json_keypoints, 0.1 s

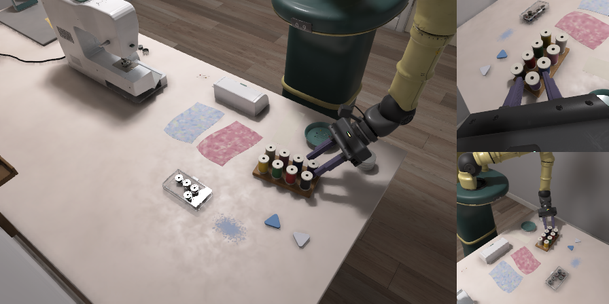R 423 234 808, 62 -49 -61, -62 -79 0, 39. Camera 992 435 1514, -50 -43 -75, -61 79 -4
{"arm": {"points": [347.7, 292.5, 881.2, 440.9, 257.5, 808.0, 404.3, 210.8, 807.8]}}

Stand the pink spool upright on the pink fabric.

{"arm": {"points": [347.7, 292.6, 884.0, 440.9, 257.6, 810.8, 404.4, 210.8, 810.6]}}
